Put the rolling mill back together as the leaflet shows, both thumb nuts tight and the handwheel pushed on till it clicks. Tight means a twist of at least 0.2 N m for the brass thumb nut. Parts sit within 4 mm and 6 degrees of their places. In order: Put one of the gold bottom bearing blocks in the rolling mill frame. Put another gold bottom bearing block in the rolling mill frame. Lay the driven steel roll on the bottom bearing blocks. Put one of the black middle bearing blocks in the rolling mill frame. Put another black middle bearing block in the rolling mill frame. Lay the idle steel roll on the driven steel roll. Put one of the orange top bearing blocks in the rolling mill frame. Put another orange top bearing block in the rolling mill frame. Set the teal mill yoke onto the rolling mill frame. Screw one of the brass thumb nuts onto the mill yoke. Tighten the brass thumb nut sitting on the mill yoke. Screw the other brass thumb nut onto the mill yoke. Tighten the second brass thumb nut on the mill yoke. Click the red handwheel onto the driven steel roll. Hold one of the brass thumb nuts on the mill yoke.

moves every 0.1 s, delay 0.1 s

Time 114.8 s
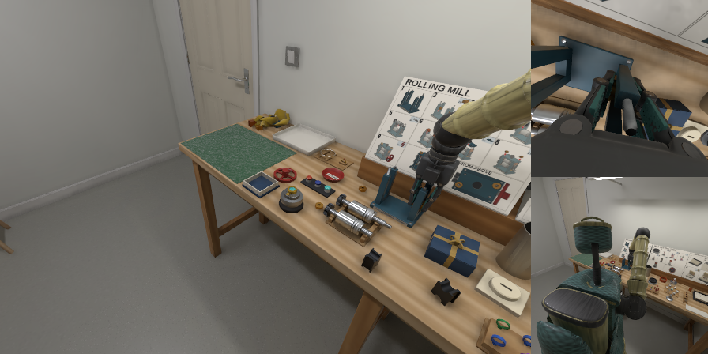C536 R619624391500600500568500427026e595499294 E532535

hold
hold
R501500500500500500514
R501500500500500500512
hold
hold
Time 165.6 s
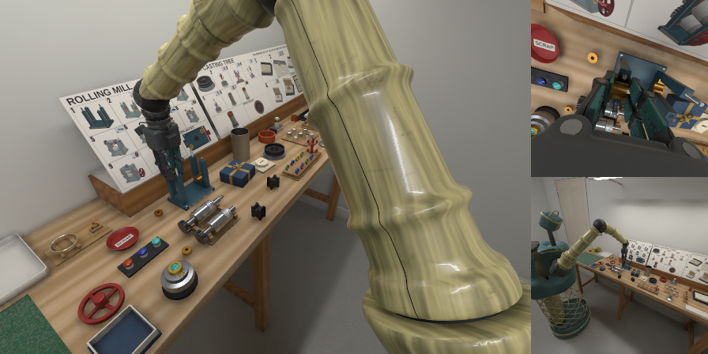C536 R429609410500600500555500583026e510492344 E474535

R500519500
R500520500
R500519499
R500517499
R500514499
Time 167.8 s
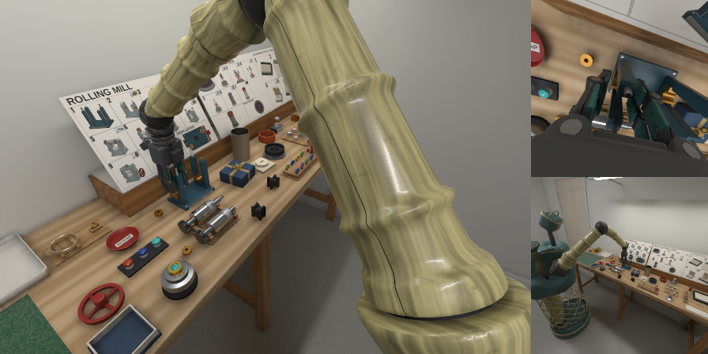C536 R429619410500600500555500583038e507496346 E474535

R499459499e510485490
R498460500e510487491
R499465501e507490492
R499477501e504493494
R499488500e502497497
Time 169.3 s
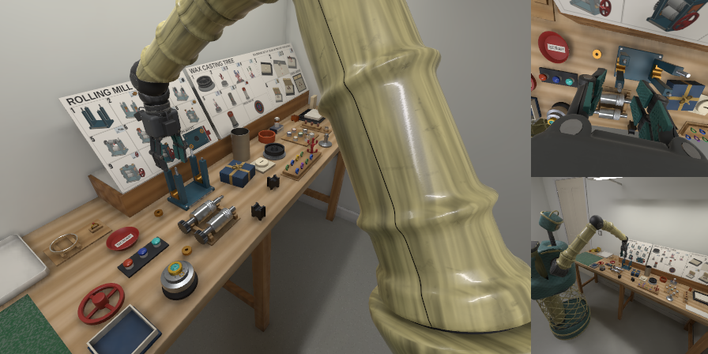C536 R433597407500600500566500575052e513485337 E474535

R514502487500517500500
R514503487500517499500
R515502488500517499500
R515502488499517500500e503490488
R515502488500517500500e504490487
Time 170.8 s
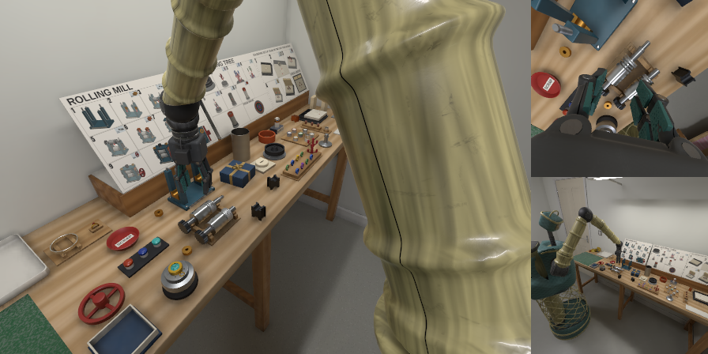C536 R453608390500600500599500485052e508472315 E474535

R498523500500517500500
R499524499500517500500
R501523500500517500500
R501521500500515500500
R499517500501513500500
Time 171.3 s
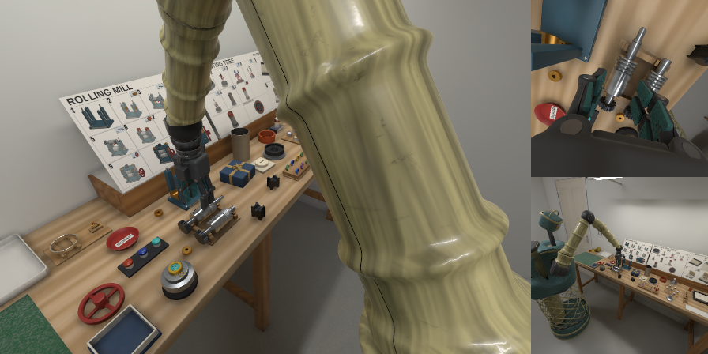C536 R453621390500600499589500454052e497478317 E474535

R499510499500509500500
R500504499500505500500
hold
R500501500
hold
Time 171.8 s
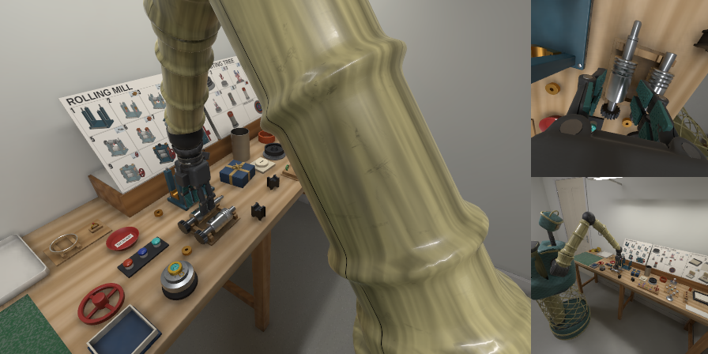C536 R453625390500600500583500444052e492480317 E474535

hold
R500500500
R500503500
R501509501
R501514501
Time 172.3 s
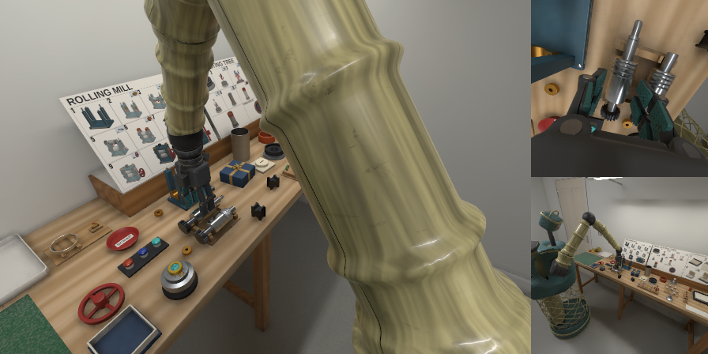C536 R453626390500600500583500444052e492481317 E474535

R500516501
R499516501
R499511501500499500500
R500505501
hold
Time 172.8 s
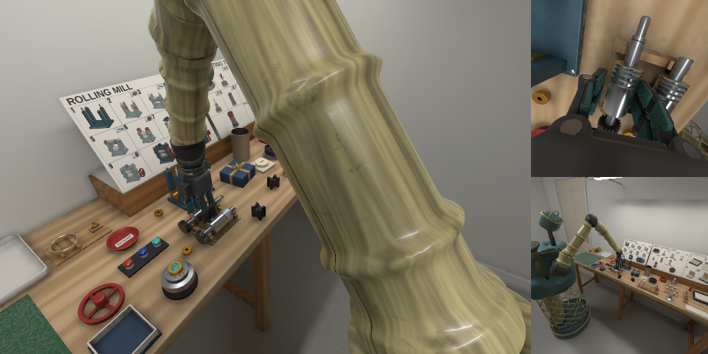C536 R453634391500600500583500445052e490485321 E474535

R500500499
R500500499500500500476
hold
hold
hold
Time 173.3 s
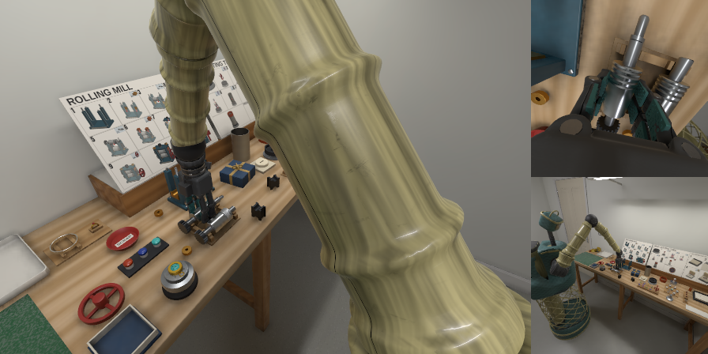C536 R453634391500600500583500445041e490485322 E474535

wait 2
R499498500
R499494500
R500485500
R501475500
R501468500
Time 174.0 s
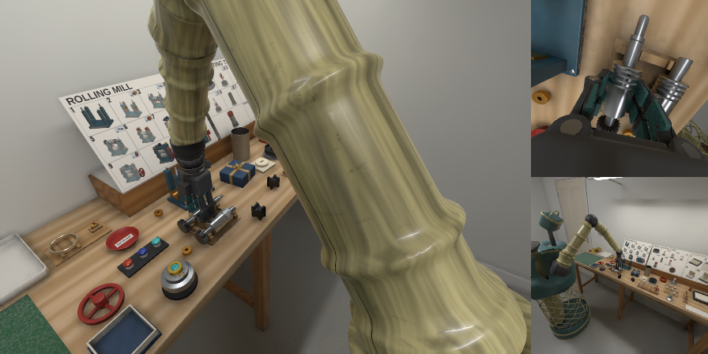C536 R453632391500600499583500445041e490484320 E474535

R500462500
R500458500e513483484
R499455500e514483483
R498453501e512485482
R497454504e510487484
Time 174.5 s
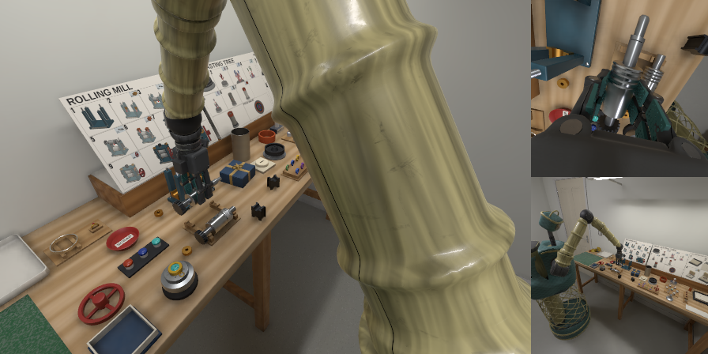C536 R453613391500600500583500445041e496476312 E474535

R494461509e506493492
R490471516e502500501
R486484524
R482492531
R481494533
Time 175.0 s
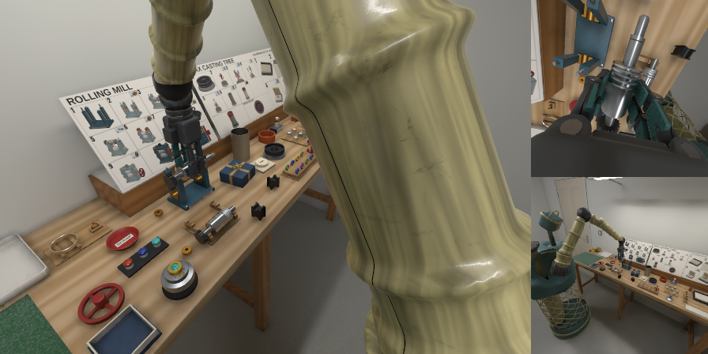C536 R448596398500600499583500445041e498474310 E474535

R482493533
R483494531
R484496529
R488502521
R492506512
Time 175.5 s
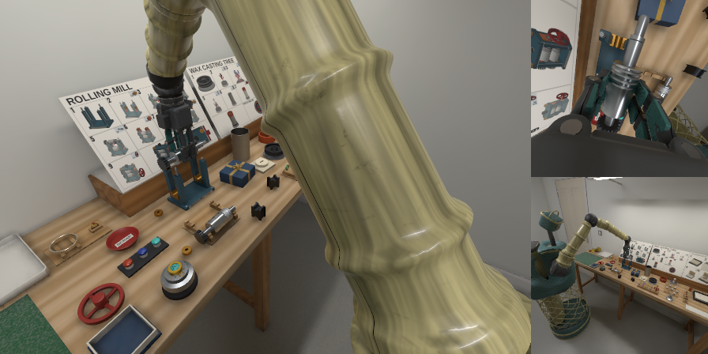C536 R438595416500600499583499445041e492485323 E474535

R497504504
R500500501
R501498499
hold
hold
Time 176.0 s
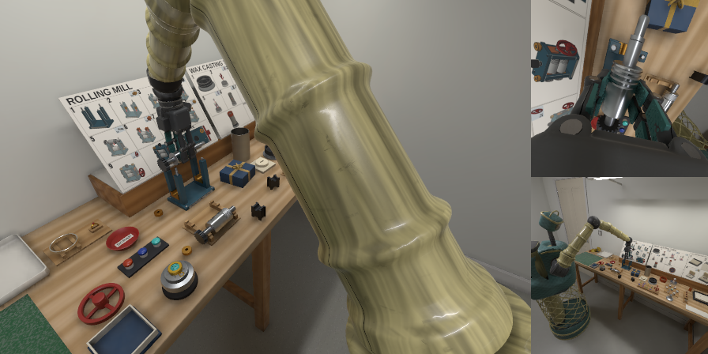C536 R436599420500600500583500445041e490488326 E474535

hold
hold
hold
R500495499
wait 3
R500498499
R500500499
R499506499
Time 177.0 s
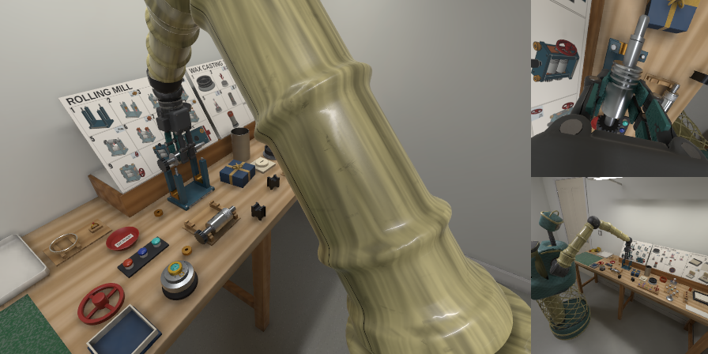C536 R436600420500600500583500445041e490488326 E474535

R499512500
R499518500
R500521500
R500522499
R501520498
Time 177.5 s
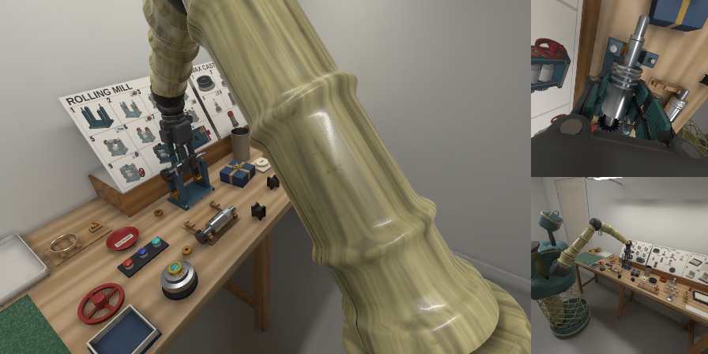C536 R436610420500600500583500445041e488492329 E474535

R501518498
R500514498
R499507499
R500501499
hold
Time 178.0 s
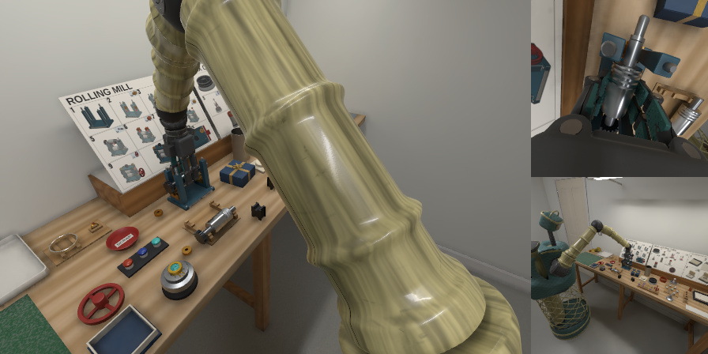C536 R436620420500600500583500445041e486496332 E474535

R500496499
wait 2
R500496499
R501497500
R500501500
R500504499
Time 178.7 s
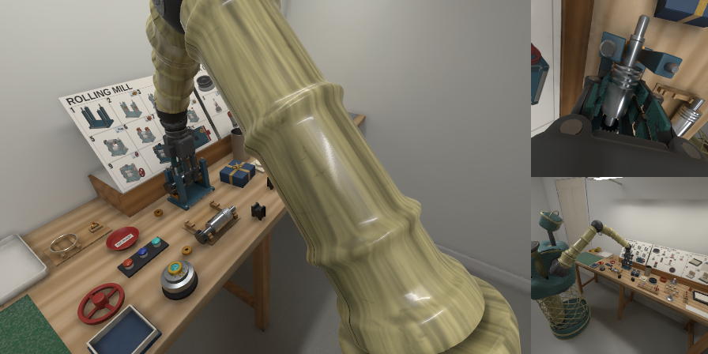C536 R436621420500600500583500445041e486497333 E474535

R500506499
R500506499
R500505499
R500505499
R500502499
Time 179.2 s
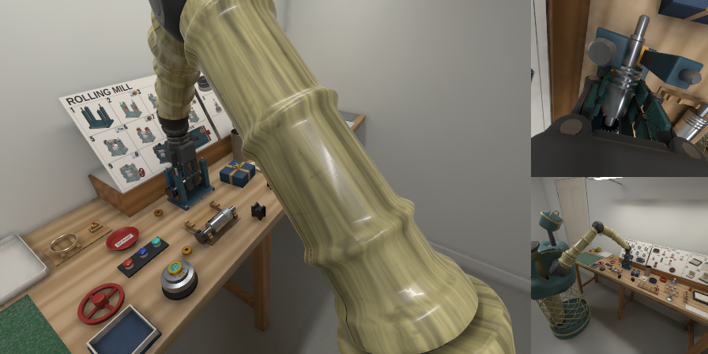C536 R436626420500600500583500445041e484499334 E474535

R500499499
hold
hold
R500499500500500500515
R500499499500500500511
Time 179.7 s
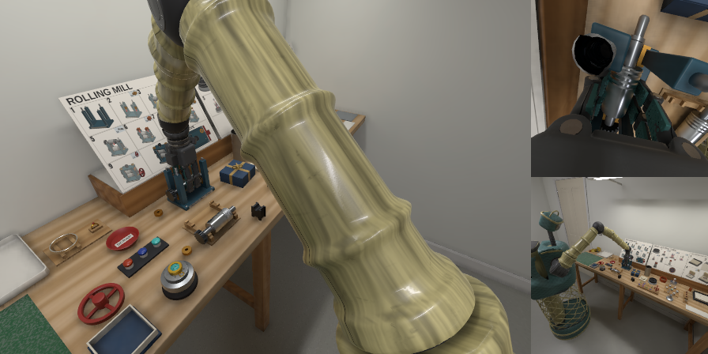C536 R436628420500600500583500445041e484500335 E474535

hold
hold
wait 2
R500500500
hold
hold
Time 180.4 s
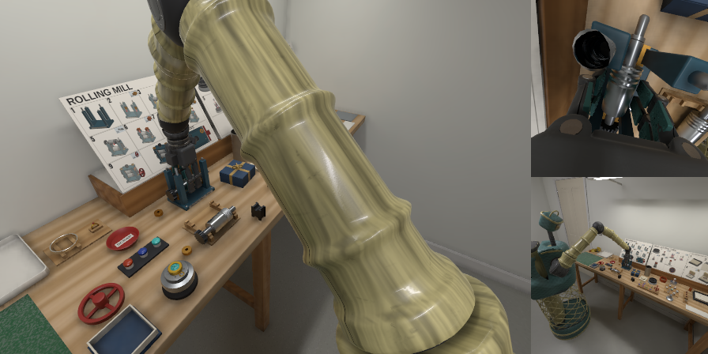C536 R436628420500600500583500445052e484500335 E474535

R500497499
R500493499
R500484500
R500476500
R500468500
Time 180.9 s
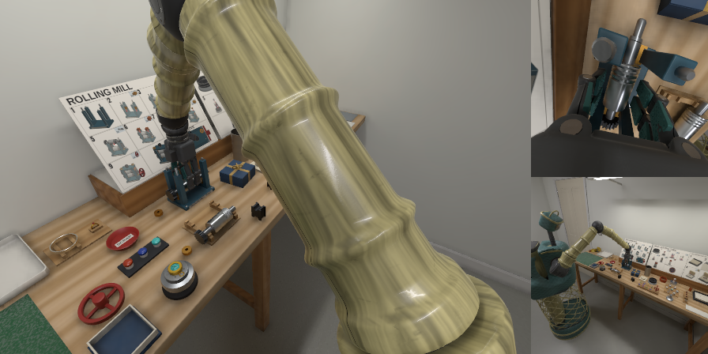C536 R436623420500600500583500445052e485499334 E474535

R500463500
R501462500
R501463501e511485492
R501468500e510488493
R501473500
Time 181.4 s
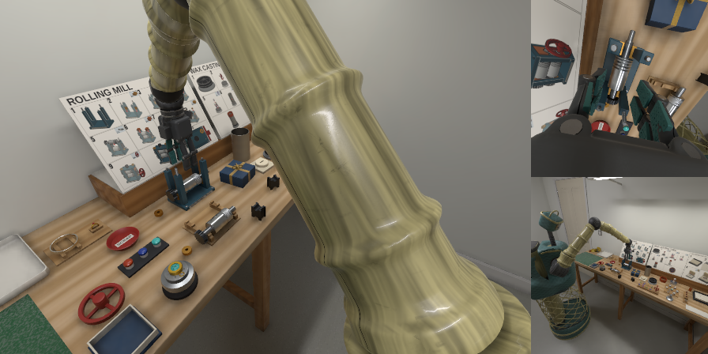C536 R436604420500600500583500445052e489491328 E474535

R500483500
R499491500
hold
hold
hold
hold
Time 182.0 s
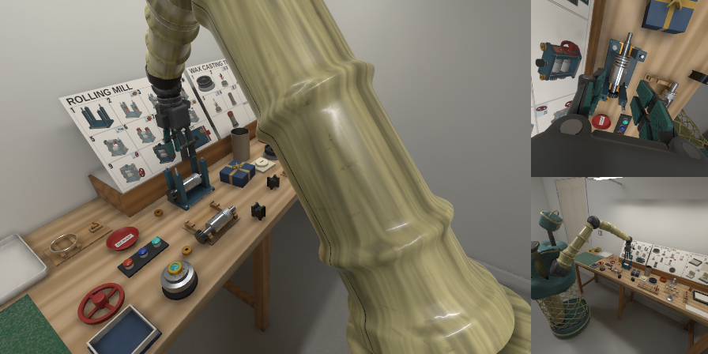C536 R436597420500600500583500445052e490488326 E474535

R499500500
R499501500
hold
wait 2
R502499499500498500494
R504500498500496500500
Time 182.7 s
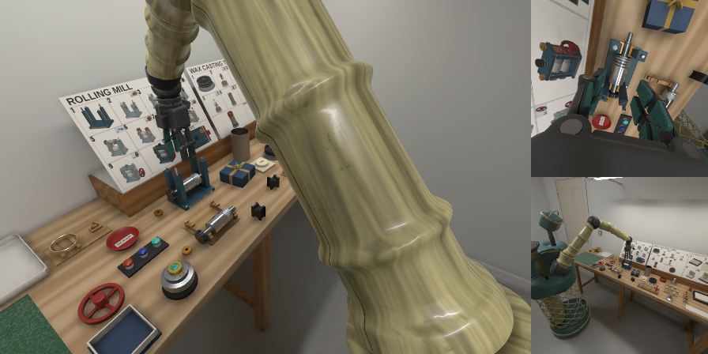C536 R436597420500600500583500445052e490488326 E474535

R510500495500493500500
R515500492500488500500
R519499491500485500500
R522499490500483500500
R523500490500482500500
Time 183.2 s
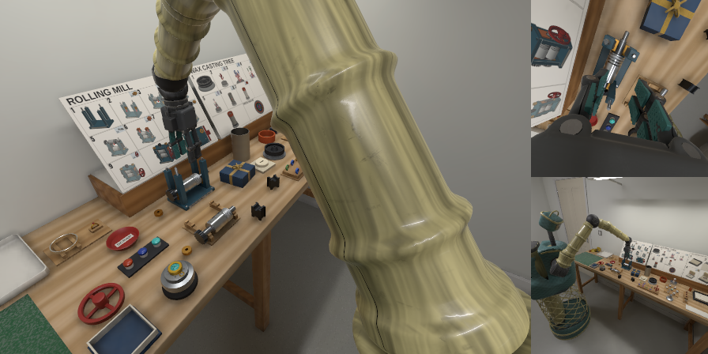C536 R442597417500600500592500460046e497484326 E474535

R523500490500483500500
R523500490500483500500
R524500490500483500500
R524500490500483500500
R523500490499482500500
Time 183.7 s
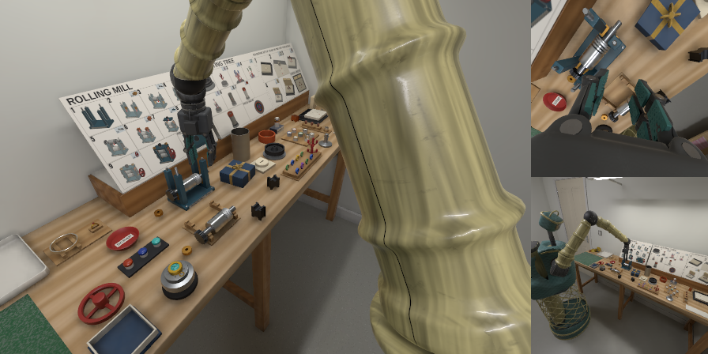C536 R455598412500600500600500493046e511477325 E474535

R522500491499482500500
R522501491500483499500
R522502491500483499500
R523503490500483500500
R525508490500483500500
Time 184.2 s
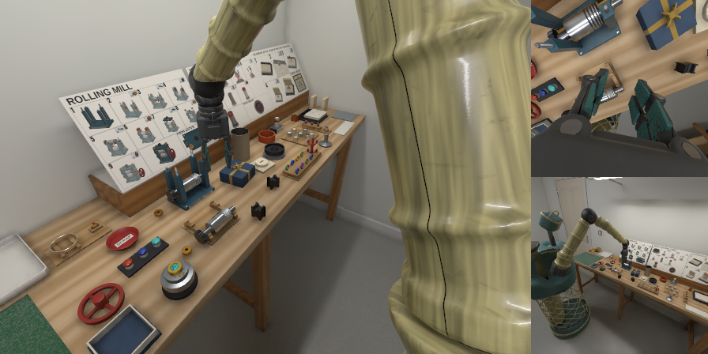C536 R468598407500600500596500527046e526473326 E474535

R526512490500483500500
R526514489500483500500
R527515488500482500500
R528516488499482499500e530502507
R527516488500483499500e529503507
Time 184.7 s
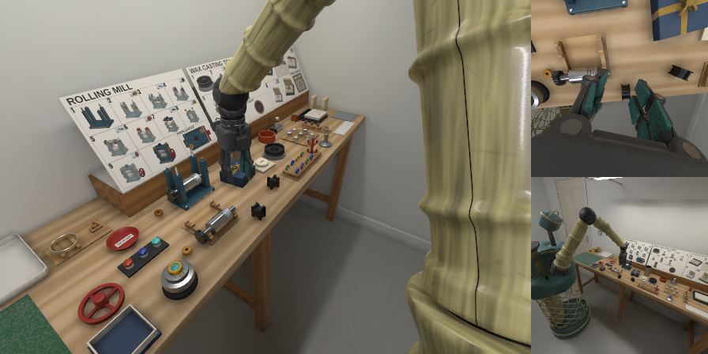C536 R482605401499600500582500557046e542472328 E474535

R526517489500484500500e526503505
R523517489500485500500e522505505
R516521492500489499500
R510525496500494500500
R504527499500497500500
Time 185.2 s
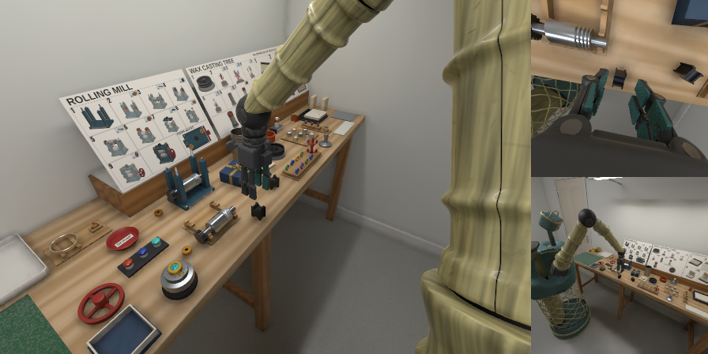C536 R495615395500600500562500578046e554475332 E474535

R501524501
R500516500
R500508499
hold
R500500499
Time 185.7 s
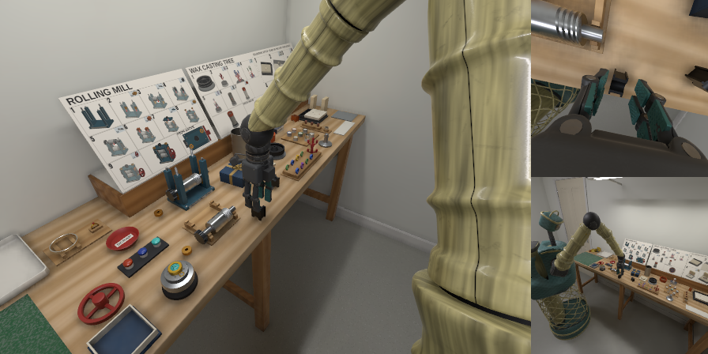C536 R497626395500600500560500580046e552478337 E474535

hold
hold
R499502499
R499504499
R498509499
R498512498
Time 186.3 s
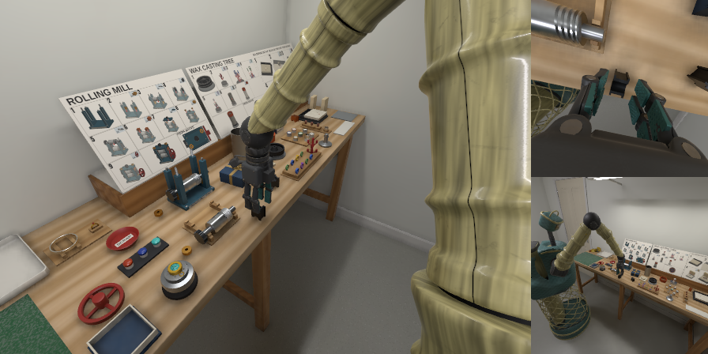C536 R496627395500600500560500580046e551479337 E474535

R498511499
R499506499
R500502499
hold
R499500500500500500469
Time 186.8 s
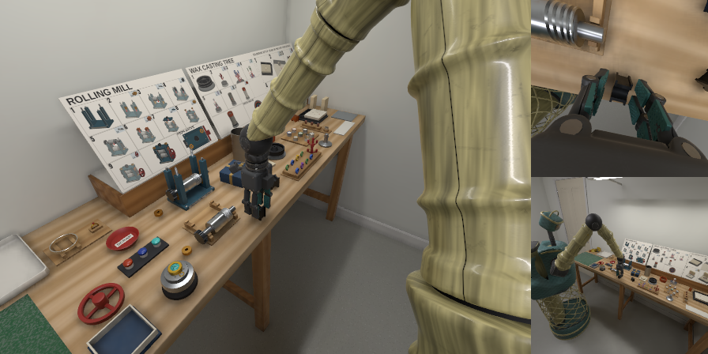C536 R496632394500600500560500580046e549480339 E474535

hold
hold
hold
hold
hold
R500496500
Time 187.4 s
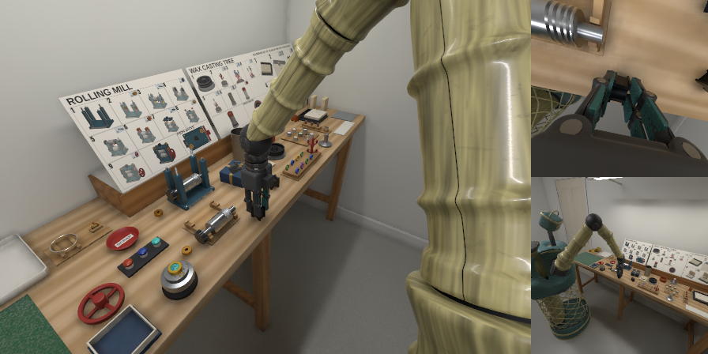C536 R496632394500600500560500580026e549481340 E474535

R499490500
R497477501
R494466501
R489460502e510489485
R482462503
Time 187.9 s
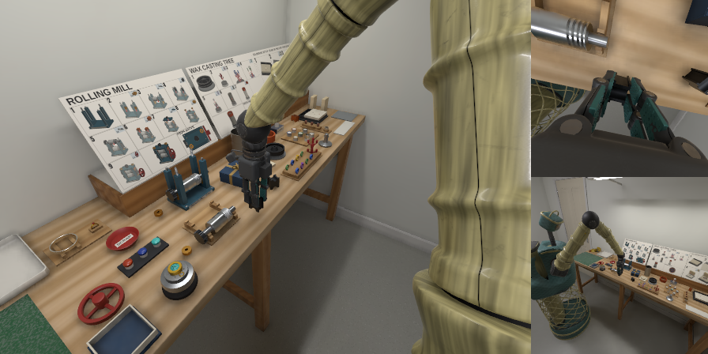C536 R494621395500600500560500580026e551477335 E474535

R471467504499499500500
R463474503
R459476504500498500500
R458476504
R458477504500499500500
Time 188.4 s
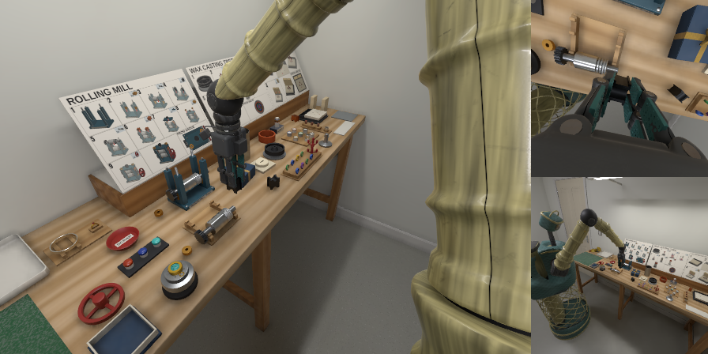C536 R476604397500600500558500581026e547474331 E474535

R457478505500498500500
R456478506
R458478506501499501500e478505503
R459481507501499501500
R460486510
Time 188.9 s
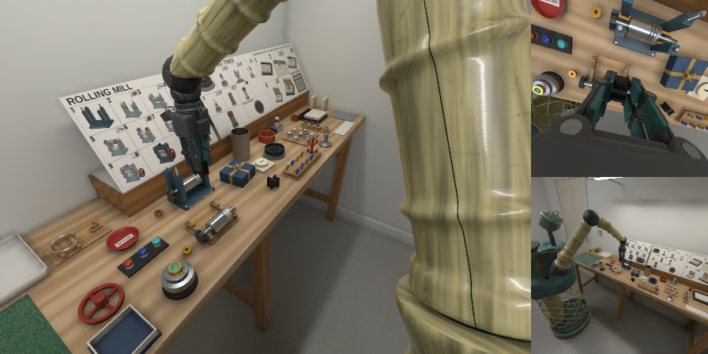C536 R452592400500600500556500583026e533475331 E474535

R460493513500499500500
R461497516
R466501515
R474504513
R484508509
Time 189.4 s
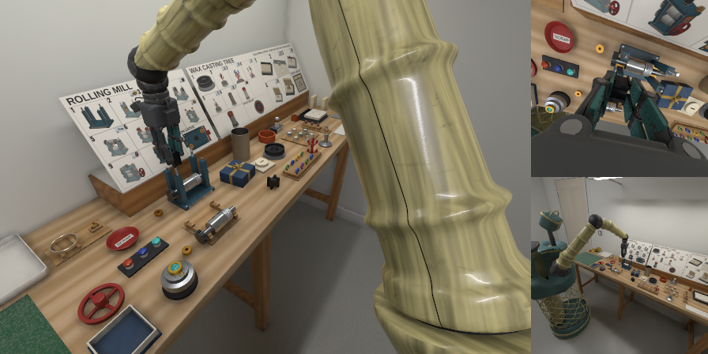C536 R432590408501600500555500583026e517483336 E474535

R492512505
R498515502
R501513500
R501508500
R501504500
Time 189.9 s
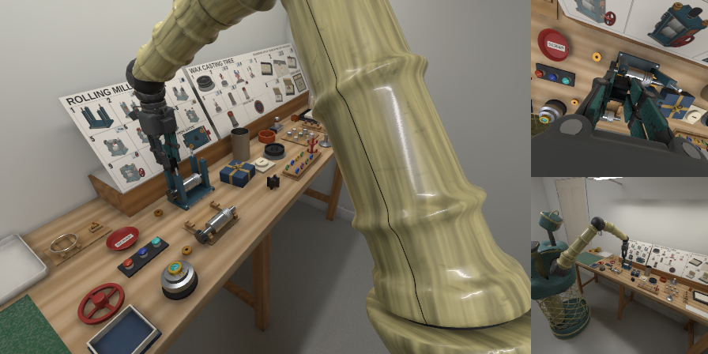C536 R429597410500600500555500583026e512488339 E474535

hold
hold
R500499499
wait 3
R499500499
R499502499
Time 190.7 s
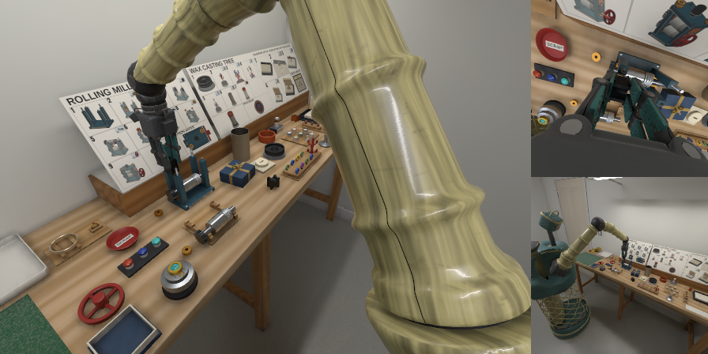C536 R429598410500600500555500583026e512488340 E474535

R500503500
R500504500
R500504500
R500504499
R500504499
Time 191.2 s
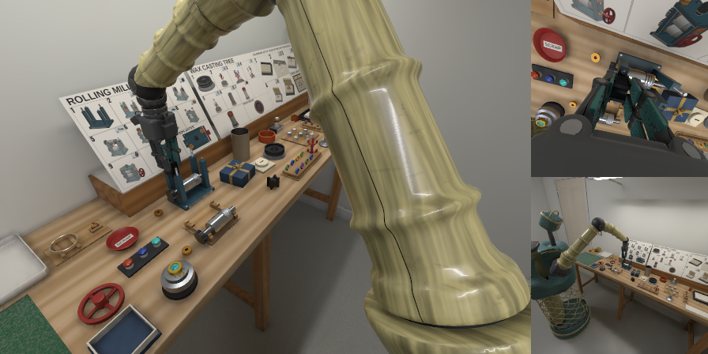C536 R429601410500600500555500583026e511489340 E474535

hold
hold
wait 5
R501499500
R501501500
R500506500
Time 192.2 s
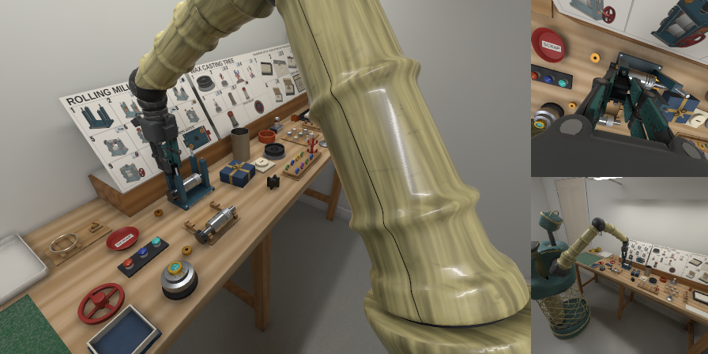C536 R429602410500600500555500583026e511489341 E474535

R500512499
R500516499
R500518500
R500519500
R500519500e498508508
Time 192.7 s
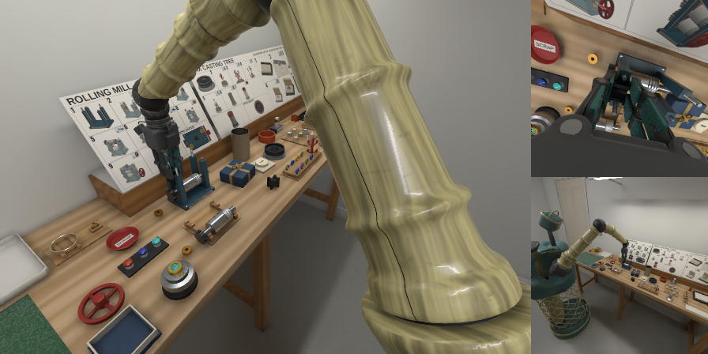C536 R429609410500600500555500583026e509492343 E474535

R501516499
R501513499
R500508499
R500503499
R500500500
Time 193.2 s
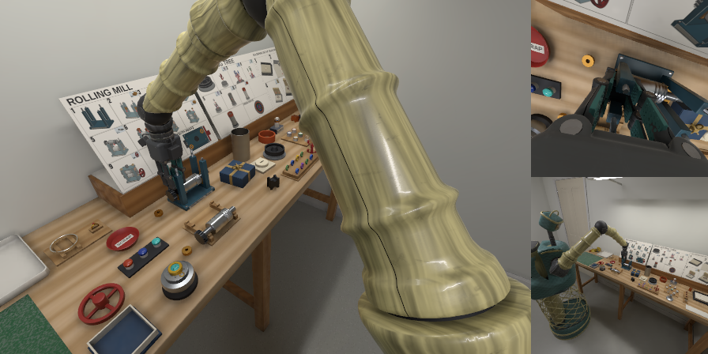C536 R429618410500600500555500583026e508496346 E474535

hold
hold
hold
R500500499500500500514
R500501499
hold
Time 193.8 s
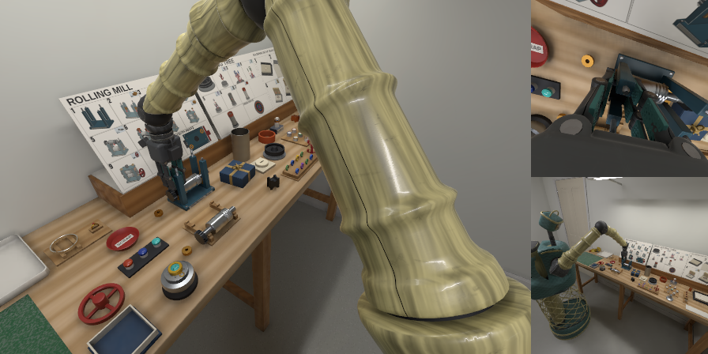C536 R429618410500600500555500583036e507496346 E474535

hold
R500497500
R500493500
R500484499
R499476499
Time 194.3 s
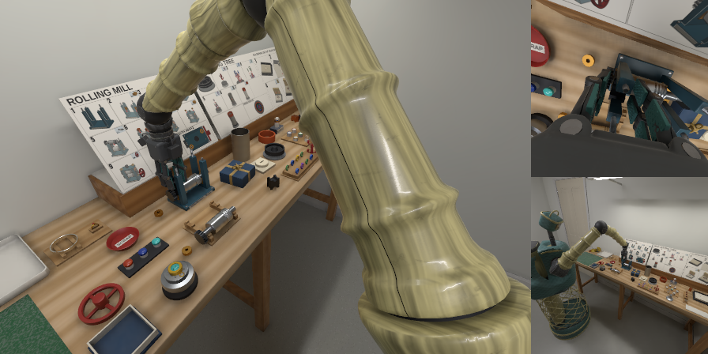C536 R429616410500600500555500583040e508495345 E474535

R499469499
R500467499
R500468500
R501474500
R501483500
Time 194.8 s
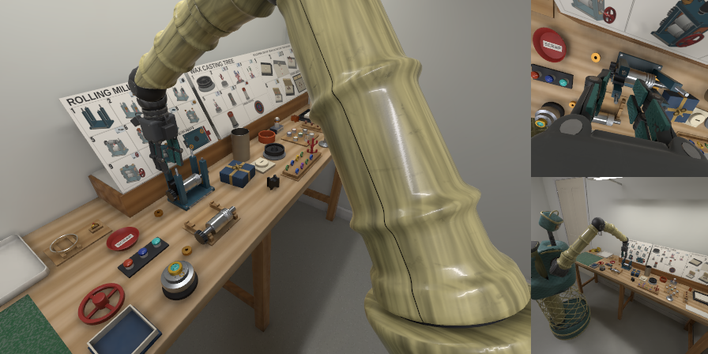C536 R429600410500600500555500583040e511489341 E474535

R500493500
R500498500
hold
hold
R503500501500499500506
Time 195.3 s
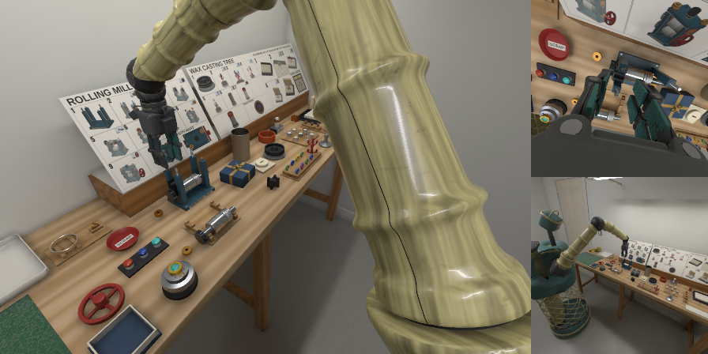C536 R429596410500600500555500583040e512488339 E474535

R508501502500497500500
R520501505500492500500
R532500508500487500500
R540499510500485500500e539499511
R543501511500483500500
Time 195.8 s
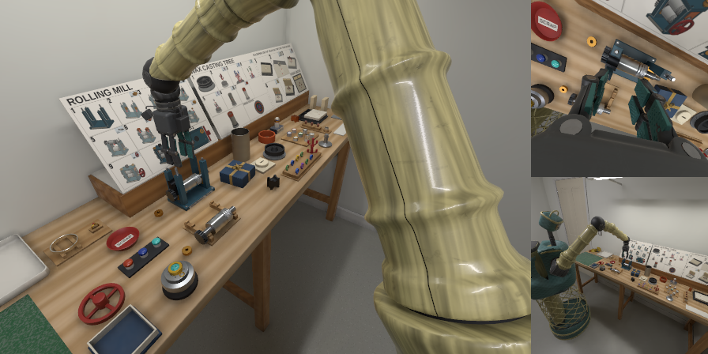C536 R440597413500600500542500591046e520487342 E474535

R544501513500482500500
R544500514500483500500
R545501513500483500500
R546502512500482499500
R545506512500482499500
